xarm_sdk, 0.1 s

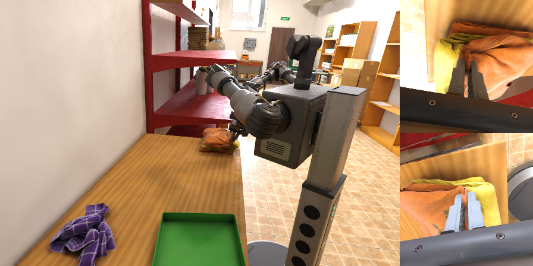R 492 -219 892, 25 19 -95, -78 -53 -32, 7. L 411 -100 892, 46 -11 -88, 75 58 31, 7. Base. Camera -278 996 1414, 61 -71 -36, -75 -66 4
right.set_servo_cartesian([492.1, -219.0, 892.3, -161.5, 1.1, -55.5])
right.set_gripper_position(55)
left.set_servo_cartesian([411.4, -100.5, 892.0, 160.6, 20.5, 120.8])
left.set_gripper_position(54)
base.move(0.0, 0.0, 0.0)

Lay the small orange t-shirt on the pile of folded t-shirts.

right.set_servo_cartesian([489.6, -220.6, 891.1, -160.9, 1.0, -55.7])
right.set_gripper_position(233)
left.set_servo_cartesian([408.9, -101.2, 891.9, 160.3, 20.5, 120.7])
left.set_gripper_position(232)
